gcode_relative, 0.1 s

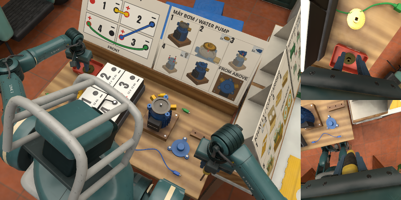R 244 -282 327, 0 0 -100, 0 -100 0, 29. L 516 420 71, 1 0 -100, -17 99 0, 34. Base. Camera -98 -231 1163, 48 22 -85, 47 -88 3

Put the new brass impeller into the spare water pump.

T1 G91 G1 X0.0 Y0.0 Z0.0 A0.0 B0.0 C0.0 S0.1
T2 G91 G1 X-13.1 Y-2.4 Z0.9 A0.1 B0.2 C-0.6 S37.8
